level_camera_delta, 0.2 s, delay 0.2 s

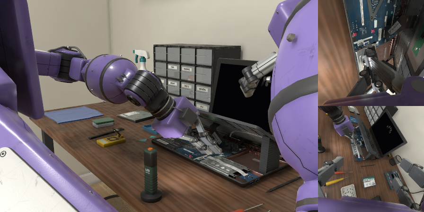R 204 68 489, 9 52 85, 93 -34 11, 128. L 127 302 763, 68 71 21, 49 -64 60, 0. Camera 1104, 0 23 97, 100 1 0

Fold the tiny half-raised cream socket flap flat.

R500500500500500500500 L495503496497501503501
